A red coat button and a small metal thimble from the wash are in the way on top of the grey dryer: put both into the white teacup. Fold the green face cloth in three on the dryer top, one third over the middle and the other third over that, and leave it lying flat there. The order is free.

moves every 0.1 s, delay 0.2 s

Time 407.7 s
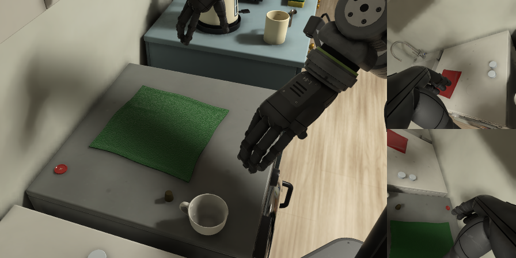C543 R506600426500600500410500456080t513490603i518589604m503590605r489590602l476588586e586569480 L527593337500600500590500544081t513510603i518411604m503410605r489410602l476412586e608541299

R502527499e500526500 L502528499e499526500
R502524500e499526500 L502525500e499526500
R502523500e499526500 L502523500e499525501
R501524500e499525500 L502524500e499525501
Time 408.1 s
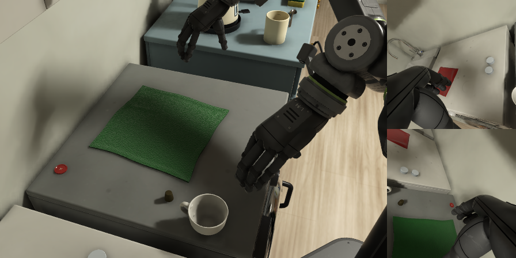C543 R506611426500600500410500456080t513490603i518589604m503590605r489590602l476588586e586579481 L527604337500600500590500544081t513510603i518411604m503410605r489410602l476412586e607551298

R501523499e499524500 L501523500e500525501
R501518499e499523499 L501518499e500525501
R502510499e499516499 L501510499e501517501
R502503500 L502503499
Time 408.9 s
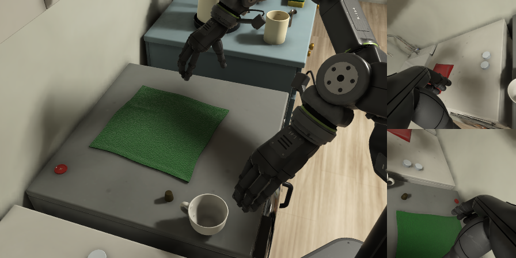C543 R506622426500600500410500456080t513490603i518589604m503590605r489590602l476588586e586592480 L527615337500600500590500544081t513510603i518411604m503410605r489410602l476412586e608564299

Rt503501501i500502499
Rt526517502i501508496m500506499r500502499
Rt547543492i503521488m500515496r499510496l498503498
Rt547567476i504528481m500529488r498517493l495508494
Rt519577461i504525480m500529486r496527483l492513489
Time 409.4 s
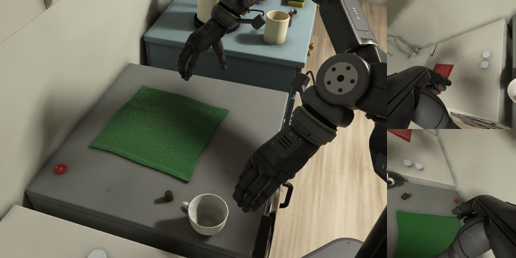C543 R506622426500600500410500456080t527497605i518591603m503593605r489591602l476588586e586592480 L527616337500600500590500544081t513510603i518411604m503410605r489410602l476412586e608564299

Rt493560466i502513488m500523485l492514486
Rm500512490l494509490
Rt487512494m501503497r500502498l498502497
Rt493501503i501497502m501482513r500493506l499501498
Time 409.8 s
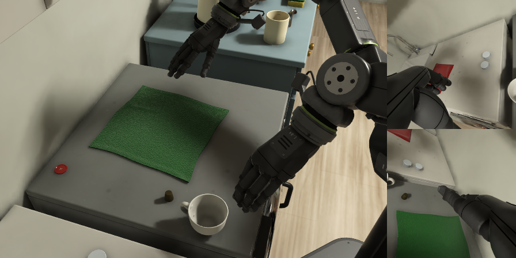C543 R506622426500600500410500456028t556581565i522616586m503627588r486619585l468601575e586592480 L527616337500600500590500544081t513510603i518411604m503410605r489410602l476412586e608564299

Rt492493510i502491508m501435516r502460518l501484510
Rt487487513i502481513m501410484r505423501l508450509
Rt481486511i502484510m500428453r506422463l513432483
Rt484490506i501488507r504452448l511449461
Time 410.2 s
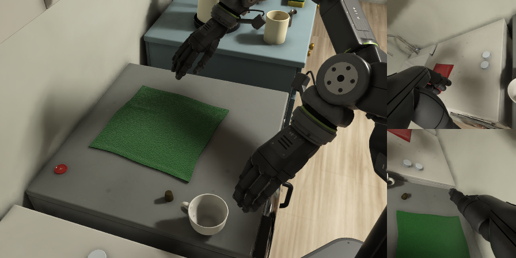C543 R506622426500600500410500456005t546580571i523610592m504587606r487596599l468592582e586592480 L527616337500600500590500544081t513510603i518411604m503410605r489410602l476412586e608564299

Rt489494502i500493503
Rt496497500m500500493l503498483
Rt499498500i500498500m500501497r500500496l501501495
R500499500t500498501i500499500l501501497
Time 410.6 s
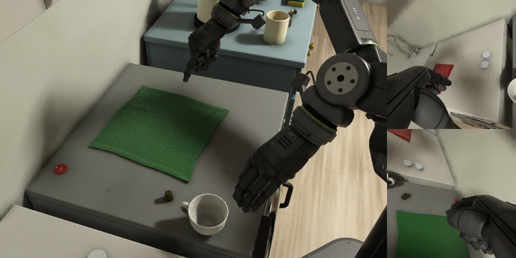C543 R506622426500600500410500456000t528568579i524594602m504533556r492531552l481531550e586592480 L527616337500600500590500544081t513510603i518411604m503410605r489410602l476412586e608564299

R495499503498501501500t500498501
R484499509495504503500e492514505
R470500518491507506500t500499500e485527508
R455504526488510507500e478539510
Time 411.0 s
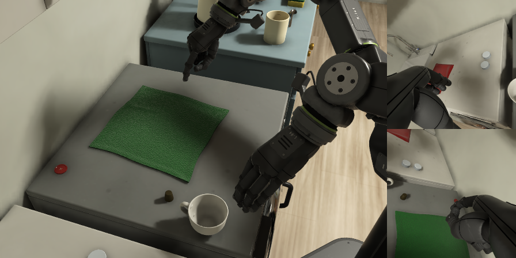C543 R505622427500600498410499456000t528566580i524592602m504534554r492531549l482532546e586592480 L527616336500600500590500544081t513510603i518411604m503410605r489410602l476412586e608564299

R442511532486513508500e468548507
R431522533486515507500e459556501
R423536527486517506500e451561493
R418548516489517504500
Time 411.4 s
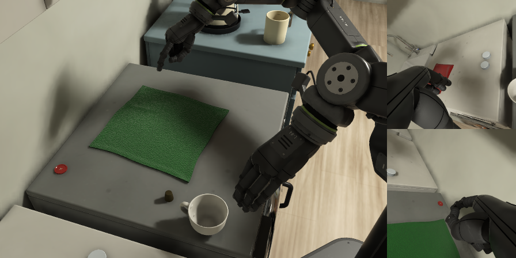C543 R488624436491598484406486469000t528566580i524592602m504534554r492531549l482532546e578604484 L527615337500600500590500544081t513510603i518411604m503410605r489410602l476412586e608564299

R416557500492515502500e438556468
R419561482497513500500e436547454
R425559463502511500500e437536443
R433549448507508501500e442524435
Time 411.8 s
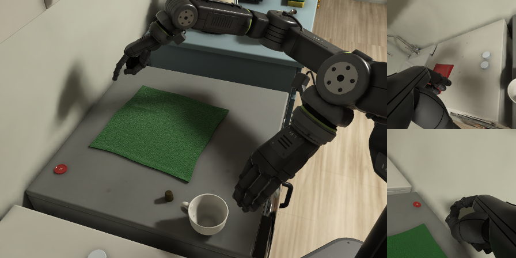C543 R455644440484595472402481491000t528565580i524592602m504534554r492531549l482532546e553630474 L527616337500600500590500544081t513510603i518411604m503410605r489410602l476412586e608564299

R443536440511506503500e448513431
R454522438514504504500e457504431
R464510441515502505500e467495436
R473500449514501506500
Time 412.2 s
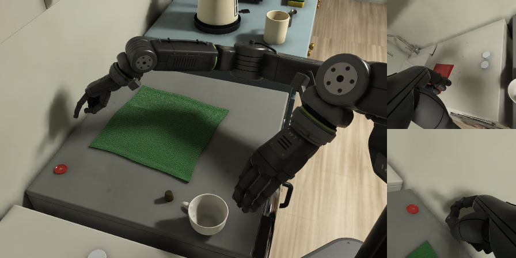C543 R434659424483597480402482497000t528565580i524592602m504534554r492531549l482532546e538636457 L527616336500600500590500544081t513510603i518411604m503410605r489410602l476412586e608564299

R482495460511501506500
R489493472508501505500
R495495485505500503500
R499497494
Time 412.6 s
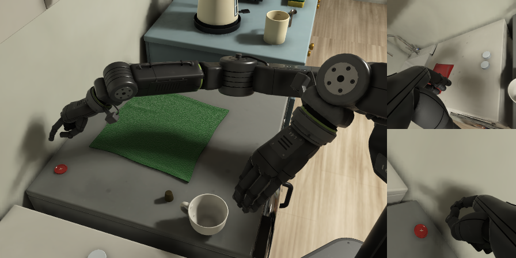C543 R424660408478597495403478495000t528565580i524592602m504534554r492531549l482532546e528634437 L527616336500600500590500544081t513510603i518411604m503410605r489410602l476412586e608564299

hold
hold
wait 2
R503498499
R504498499
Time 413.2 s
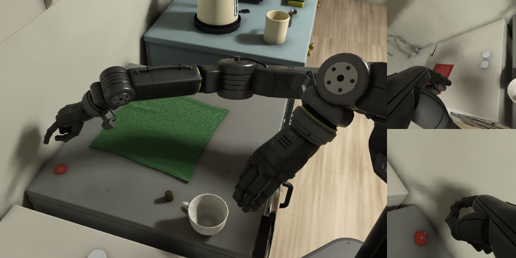C543 R423659405476597498403476494000t528565580i524592602m504534554r492531549l482532546e527633433 L527616337500600500590500544081t513510603i518411604m503410605r489410602l476412586e608564299

hold
R503498500
hold
hold
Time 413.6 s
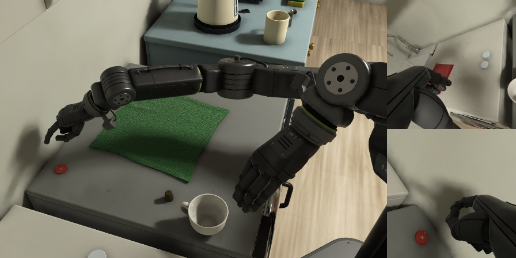C543 R424659405476597498403476494000t528565580i524592602m504534554r492531549l482532546e527633433 L527616337500600500590500544081t513510603i518411604m503410605r489410602l476412586e608564299

hold
R504509500
R506520500
R507534501
R508543501
R507546501
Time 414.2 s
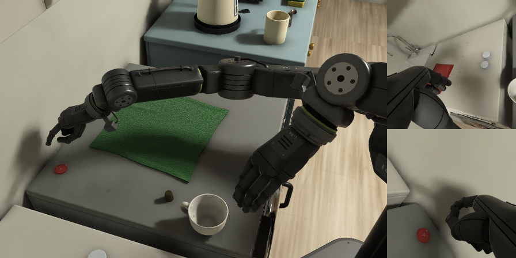C543 R424662406476597499403476494000t528565580i524592602m504534554r492531549l482532546e527635435 L527616337500600500590500544081t513510603i518411604m503410605r489410602l476412586e608564299

R505543500
R503533500
R503524500
R507513500
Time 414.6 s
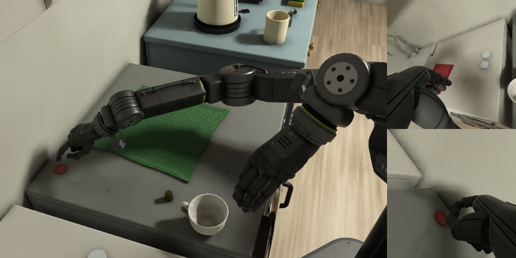C543 R426679406476597499403476494000t528565580i524592602m504534554r492531549l482532546e529643437 L527616337500600500590500544081t513510603i518411604m503410605r489410602l476412586e608564299

R512505500
R519501501e507501519
R523500501i500497501e509499523
R527500502e511499526
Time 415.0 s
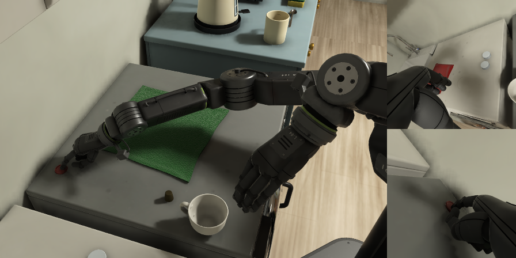C543 R428684406476597498403476494000t528565580i524595601m504534554r492531549l482532546e530645438 L527616337500600500590500544081t513510603i518411604m503410605r489410602l476412586e608564299

R530500502i500496502e513499527
R532500502e512497526
R533500501i500495502e513496525
R531500501e512498521
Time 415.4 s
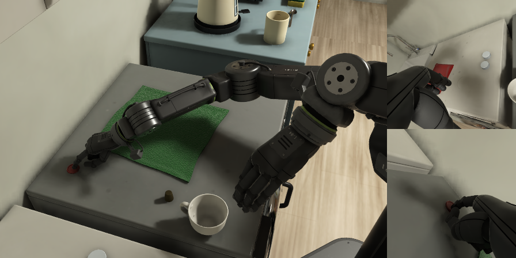C543 R436684407475597499403475494000t528565580i524595601m504534554r492531549l482532546e534644448 L527616337500600500590500544081t513510603i518411604m503410605r489410602l476412586e608563299

R527501501e511499517
R522501502e509497514
R518499501i500495502e506497510
R512491501i499495502
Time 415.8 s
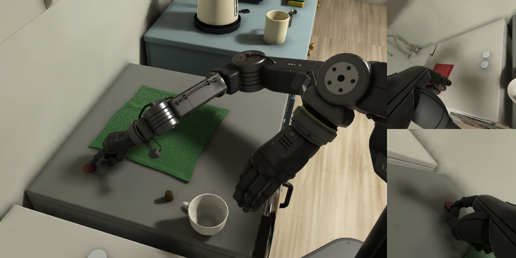C543 R446684407475597498403475494000t528565580i525593602m504534554r492531549l482532546e539643456 L527615337500600500590500544081t513510603i518411604m503410605r489410602l476412586e608564299

R506481500500500498500
R497469498501501495500
R489462496501501492500i500502499
R478463493501500489500i500503499
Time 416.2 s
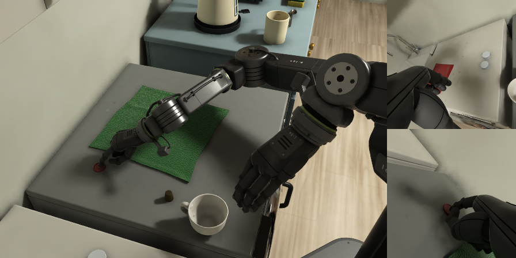C543 R451681407476597498403476494000t528565580i524589603m504534554r492531549l482532546e541642460 L527616337500600500590500544081t513510603i518411604m503410605r489410602l476412586e608564299

R469468491501500487500
R468475491501500487500i500502499
R474481492501500487500
R486488494
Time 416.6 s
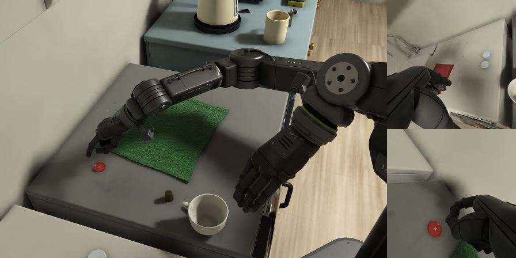C543 R444669406488599499401488495000t528566580i524591602m504534554r492531549l482532546e534639450 L527616337500600500590500544081t513510603i518411604m503410605r489410602l476412586e608564299

R495494497501500496500
hold
hold
hold
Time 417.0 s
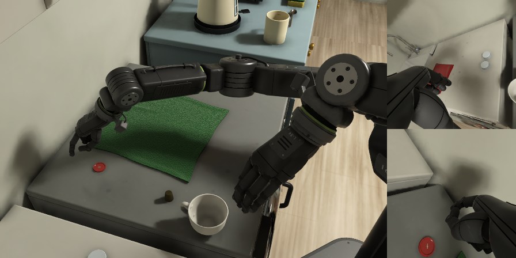C543 R437665404500600500400500494000t528565580i524592602m504534554r492531549l482532546e528634437 L527616336500600500590500544081t513510603i518411604m503410605r489410602l476412586e608564299

hold
hold
Rt500499502
Rt499487514i497499501m501500502
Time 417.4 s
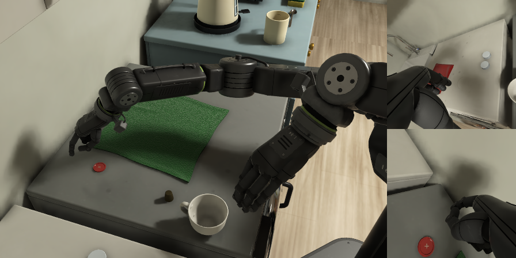C543 R437665404501600500400501494000t528565580i524592602m504534554r492531549l482532546e528634437 L527616337500600500590500544081t513510603i518411604m503410605r489410602l476412586e608564299

Rt495464525i493498502m501501504r500501501l500500501
Rt491441524i492497502m501500505r500502504
Rt488438512i493497502m500502506r500501504l501500501
Rt489454500i495498500m500502505l500501503
Ri497499500m500502504r500501503
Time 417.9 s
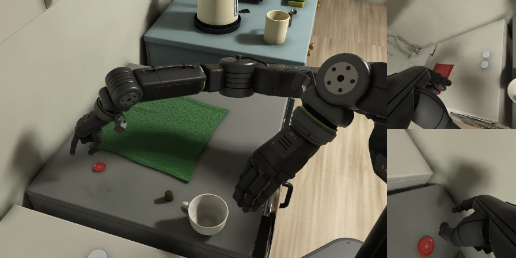C543 R437665404500600500400500494014t524536603i518591603m505535557r492532551l482532547e528634437 L527616337500600500590500544081t513510603i518411604m503410605r489410602l476412586e608564299

hold
Rl501500501
hold
hold
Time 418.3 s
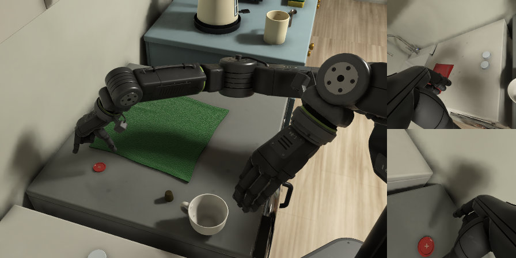C543 R437665404500600500400500494058t513491604i513587605m505537562r492533555l482533549e528634437 L527616337500600500590500544081t513510603i518411604m503410605r489410602l476412586e608564299

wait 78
Rt500501501i500499501
R502502500t500509500i500494501
R502506500t500513495i500488494
R502511500t500512494i500487490
R502514500i500488487
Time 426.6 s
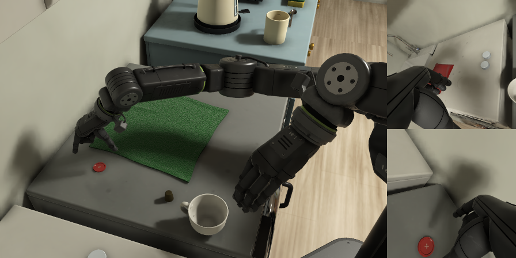C543 R437665404500600500400500494058t513491604i513586605m505537563r492534555l482532550e528634437 L527616337500600500590500544081t513510603i518411604m503410605r489410602l476412586e608564299

R502518500t500500494i500497494
R502520500t503495492i500497495
R503521500i500498498
R502521500t499499489
